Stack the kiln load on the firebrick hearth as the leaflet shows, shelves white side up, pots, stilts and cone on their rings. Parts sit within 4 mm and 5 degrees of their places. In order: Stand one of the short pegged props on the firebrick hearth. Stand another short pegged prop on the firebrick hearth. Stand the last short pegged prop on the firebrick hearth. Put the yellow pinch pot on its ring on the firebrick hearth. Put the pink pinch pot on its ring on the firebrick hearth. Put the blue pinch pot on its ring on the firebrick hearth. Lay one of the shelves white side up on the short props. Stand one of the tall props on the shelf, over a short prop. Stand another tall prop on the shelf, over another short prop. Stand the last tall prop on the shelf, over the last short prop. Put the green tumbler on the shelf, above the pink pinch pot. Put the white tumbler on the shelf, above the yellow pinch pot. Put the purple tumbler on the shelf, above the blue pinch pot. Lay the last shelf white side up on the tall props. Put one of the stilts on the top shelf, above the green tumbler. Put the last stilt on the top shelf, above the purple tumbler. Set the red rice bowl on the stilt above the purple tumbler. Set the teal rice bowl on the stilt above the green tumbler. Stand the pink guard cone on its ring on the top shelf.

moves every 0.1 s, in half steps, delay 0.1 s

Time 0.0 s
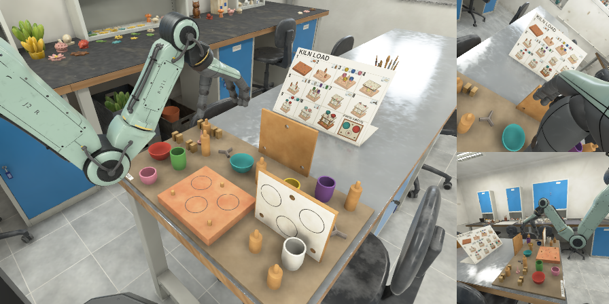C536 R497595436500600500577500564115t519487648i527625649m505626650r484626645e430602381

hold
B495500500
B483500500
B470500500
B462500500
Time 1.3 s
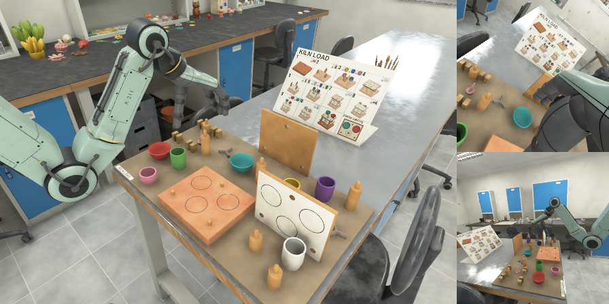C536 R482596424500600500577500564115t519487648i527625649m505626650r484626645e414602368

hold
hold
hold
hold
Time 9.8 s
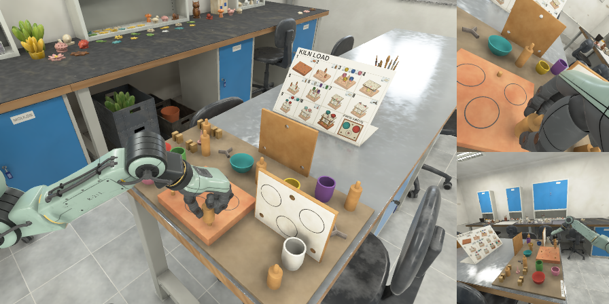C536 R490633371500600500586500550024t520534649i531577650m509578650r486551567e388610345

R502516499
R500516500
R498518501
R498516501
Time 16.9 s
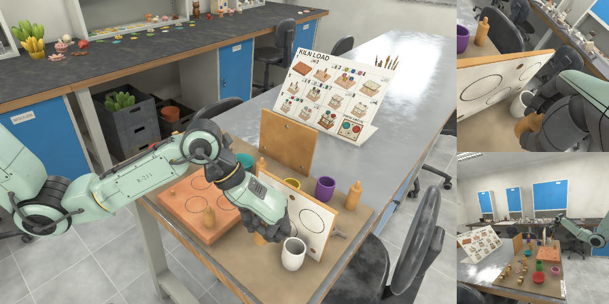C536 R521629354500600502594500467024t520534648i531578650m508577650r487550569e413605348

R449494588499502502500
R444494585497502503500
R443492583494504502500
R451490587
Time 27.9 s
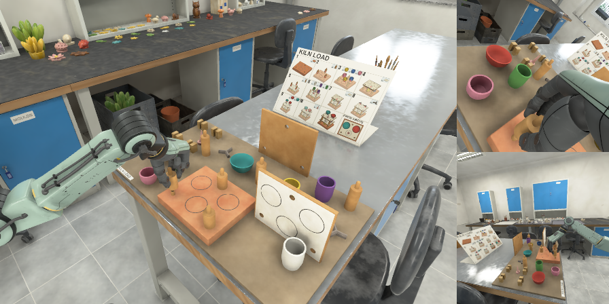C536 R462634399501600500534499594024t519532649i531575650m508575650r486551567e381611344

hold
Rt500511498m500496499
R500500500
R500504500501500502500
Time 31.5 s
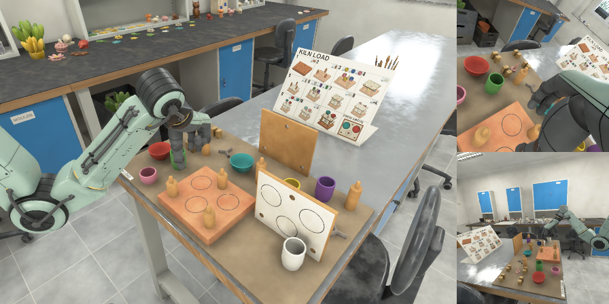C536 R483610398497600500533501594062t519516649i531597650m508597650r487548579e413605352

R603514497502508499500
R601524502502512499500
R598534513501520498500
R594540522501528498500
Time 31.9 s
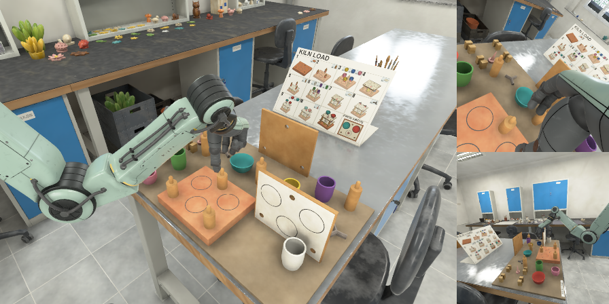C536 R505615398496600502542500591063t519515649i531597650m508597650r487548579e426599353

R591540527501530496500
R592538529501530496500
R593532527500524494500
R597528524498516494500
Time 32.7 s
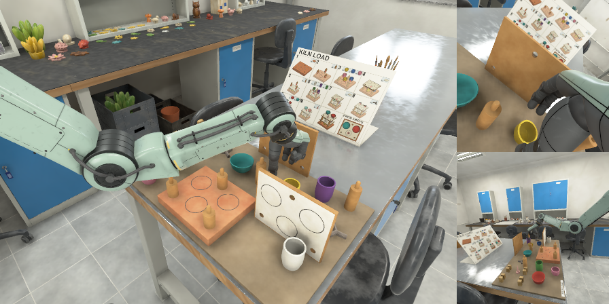C536 R544628407498600501564500577063t519515649i531597650m508597650r487548579e445585360

R543552504498502494500
R523548501
R507536502
R500520500
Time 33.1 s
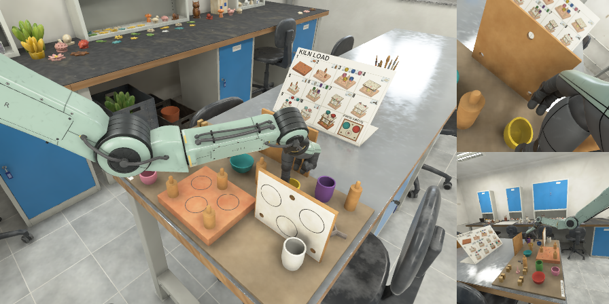C536 R552639408499600500565501576063t519515649i531597650m508597650r487548579e453578362

hold
hold
hold
R498518501
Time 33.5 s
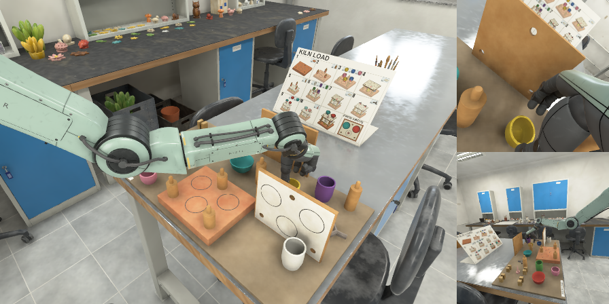C536 R552640408500600500565500576063t519515649i531597650m508597650r487548579e453578361

R498534501t500504500i500498500m500499500
R500540500t500507500i500495500m500495500
R501534502
R500520500499498498500t500505500i500495500m500495500
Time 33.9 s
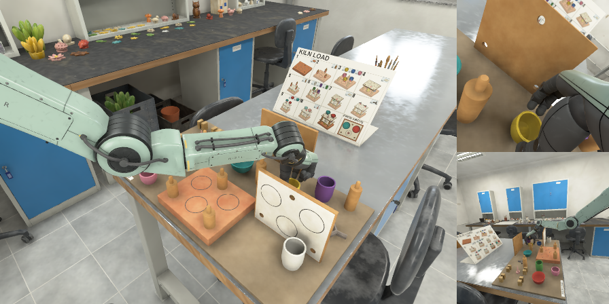C536 R551647408500600500565500576055t519520649i531594650m508594650r487548579e453578362

Rt500503500i500496500m500495500
R500498500500500500500t500498500i500496500m500495500
Ri500496500m500495500
Rt500498500i500496500m500501500
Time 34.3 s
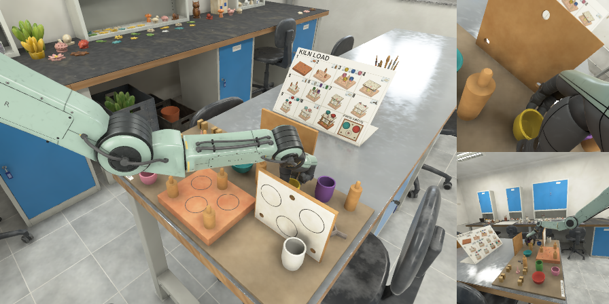C536 R552648408500600500564500577049t519520649i531588650m508588650r487548579e453577362

Ri500496500
Ri500496500
Rt500503500i499500500m500498500
R500496500t501508499i499499500m500495499r500500499
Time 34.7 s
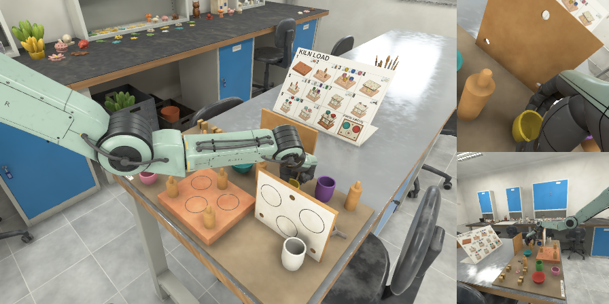C536 R552648408500600500564500577050t519519649i531586650m508590650r487548579e453577362

R500480500t501512499i499497500m500494499r500500496
R498462499i500495499m500495499
R481450493499498502500t500510499i500493499m500494499r500500496
R461448488497498505500r500500497
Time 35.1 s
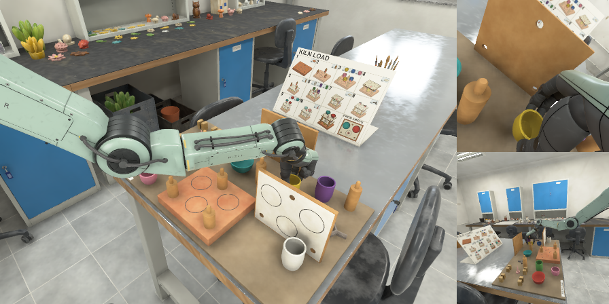C536 R550641408500600500564501577046t519522649i531586650m508587650r487548575e451580361

R446452487498498507500r500500497
R432464482498496507500r500501497
R423472479498496507500
R419476478499496504500t501511498r500501497
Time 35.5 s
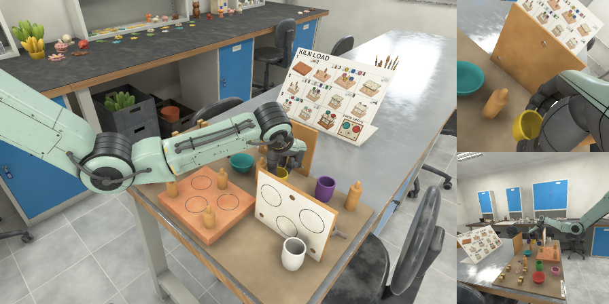C536 R536632404497600498562504578045t519522649i531586650m509587650r487549572e440589358

R419476480498498501500
R415478481498498499500r500501497
R411480480499500496500
R408482477501502496500
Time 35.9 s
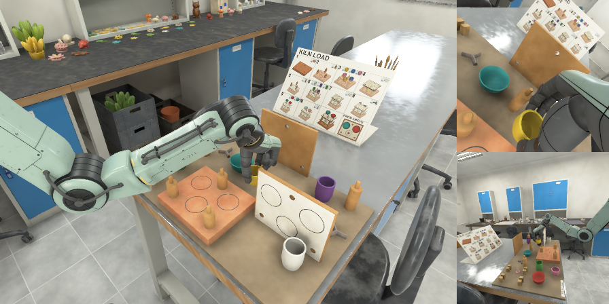C536 R517627399500600498562502579045t519522649i531586650m509587650r486550568e424600355

R403482474501502498500r500501499
R398486472502502499500
R393496471502502501500
R395510470501502504500
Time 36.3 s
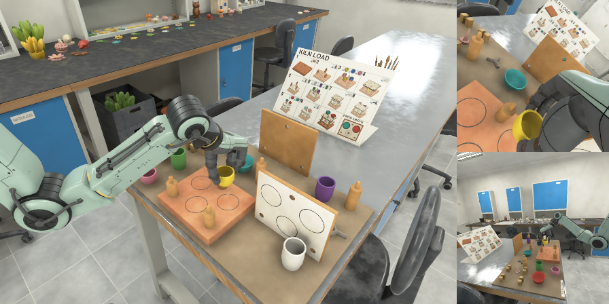C536 R495624393503600500563499577045t519522649i531586650m509587650r486551568e404607350

R413538473500502506500
R436562481
R466562491501500504500
R491548496
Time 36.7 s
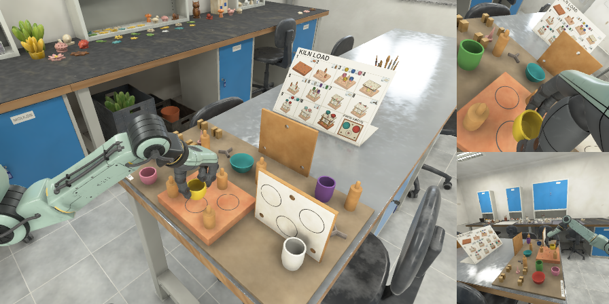C536 R481633389501600500564500577045t519522649i531586650m509587650r486551568e390610346

R500524500
R500508500
hold
hold
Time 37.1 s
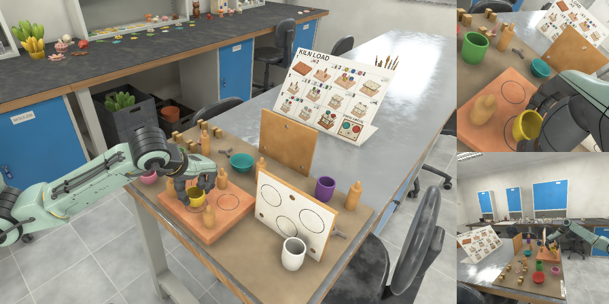C536 R480637389500600500564500577045t519522649i531586650m509587650r486551568e386610345

R498504501499500498500
R499508502500500494500
R499512502
R500514500t501508499i499495499m499496499
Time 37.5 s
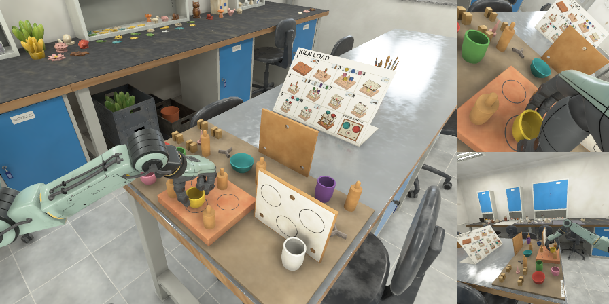C536 R480639389502600500564498577045t519522649i531586650m509587650r486551568e385610345

R500510500t500503500i500498500m500499500
Rt500499500i500501500m500501500
hold
Rt500499500i500501500m500501500
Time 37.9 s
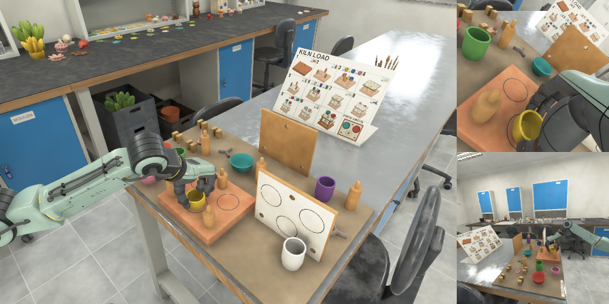C536 R480641389503600500564498577048t519520649i531587650m508588650r486551568e384611345

Ri500501500m500501500
Rt500497500i500503500m500503500
Rt500494500i500508500m500507500r500499503
Ri500508500m500507500r500498507
Rt501498500r500497508
Rr500498508
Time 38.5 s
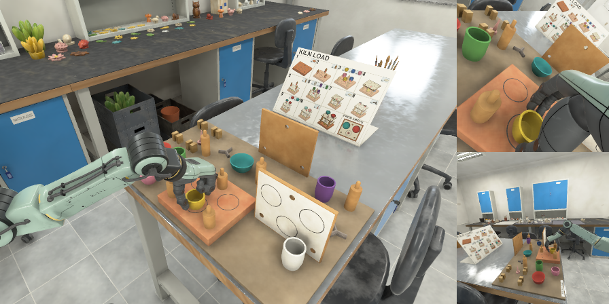C536 R480640389503600500564498577061t519515649i531595650m508595650r487550572e384611345

Rr500499505
Rt500501500r500500504
hold
hold
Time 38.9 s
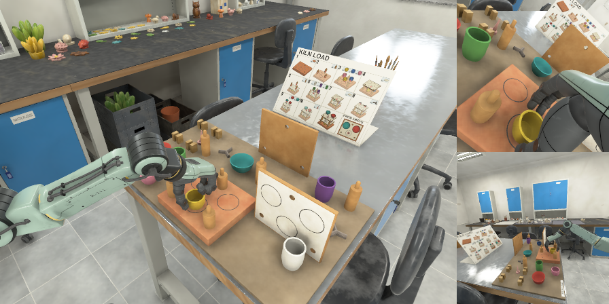C536 R480640389503600500564498577061t520516649i531596650m509596650r487548579e384611345

R500480500
R500460500t500499500i500501500m500501500
R496450501499492498500
R489450505499482498500
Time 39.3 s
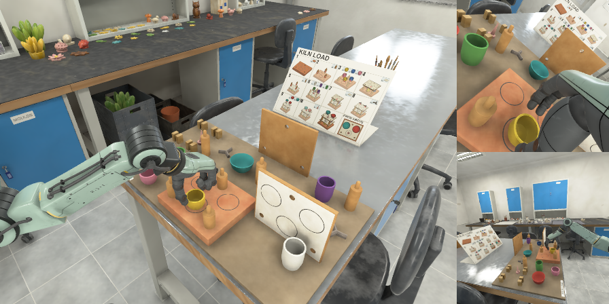C536 R480635389503600500563498577062t520516649i531596650m509596650r487548580e385610345

R478458511501472496500
R469468515501466496500
R460476520499464496500
R454482528496464495500
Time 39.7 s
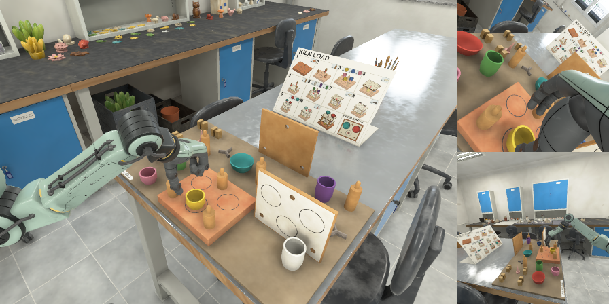C536 R475626392507600501545496589063t519515649i531597650m509597650r487548580e388610346

R438496543494464495500
R425506555493466496500
R426508559494464500500
R433506557497464505500
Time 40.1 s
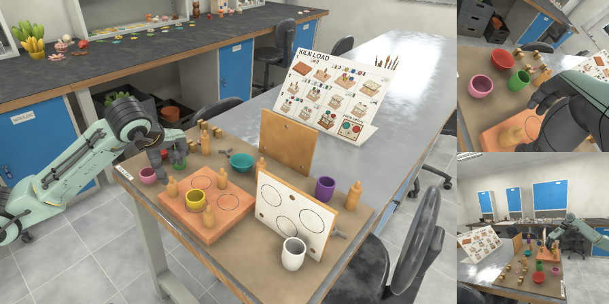C536 R459625403511599498515500599063t519515649i531597650m509597650r487548580e384611346

R442504552498464509500
R448504551499462511500
R452510549501464510500
R451518548501464510500
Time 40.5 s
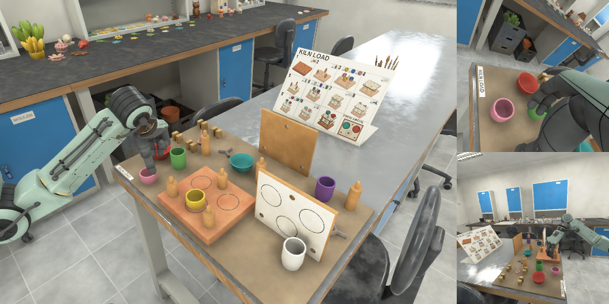C536 R448626413506600499491502600063t519515649i531597650m509597650r487548580e386610347

R456536542500466508500
R464554533500472508500
R479554521502482506500
R492544509
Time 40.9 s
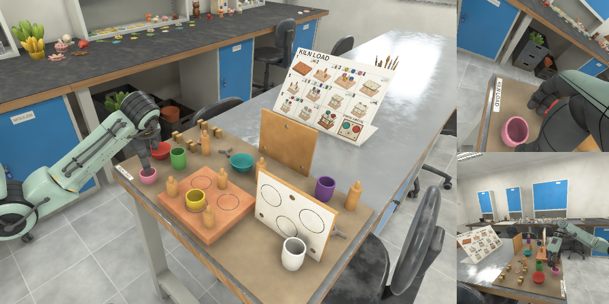C536 R439635422501600499468501595063t519515649i531597650m509597650r487548580e388610350

R498526501501498502500
hold
hold
R502516499
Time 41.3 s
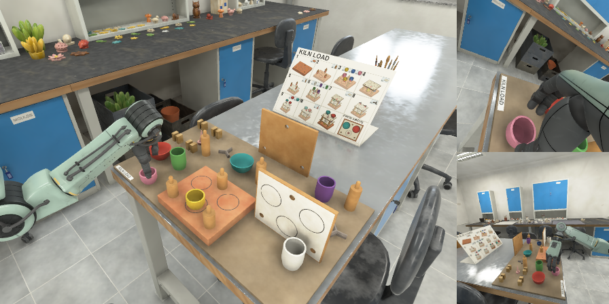C536 R438640422500600500466500594063t519515649i531597650m509597650r487548580e387610349

R504532499502500499500t500502500i500498500m500498500
R504536499t500505500i500495500m500495500
R502532499
R500520500t500505500i500495500m500495500
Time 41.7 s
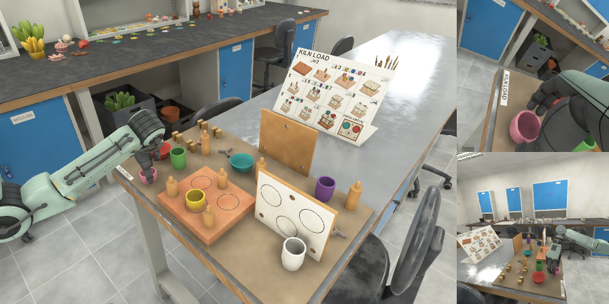C536 R439647422500600500466500594055t520519649i531593650m508593650r487548580e386610348

Rt500504500i500494500m500495500
Rt500504500i500494500m500495500
Rt500504500i500494500m500495500
Rt500499500i500499500m500495500
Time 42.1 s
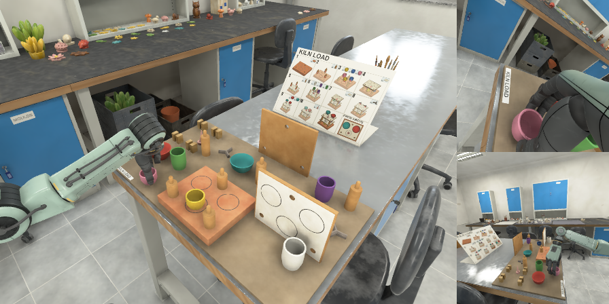C536 R439648422500600500466500594047t519522649i531587650m508587650r487548580e385610348

Rt500502499i499498499m500499499
Rt500507499i499496499m500498499r500500498
Rt501512499i499495499m500497499r500500496
R500496500500502500500t501512499
R500480500i500494499m499495499r500500496
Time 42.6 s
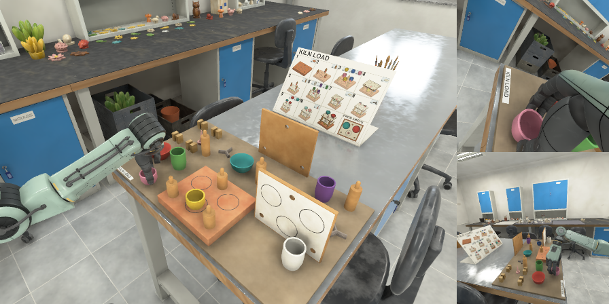C536 R439648422500600500466500594045t519523649i531587650m509587650r487548577e385610348

R506460498500504500500i500493499r500500497
R532444495498516499500r500500497
R562436490495526497500i499493499r500501497
R580436487496532495500
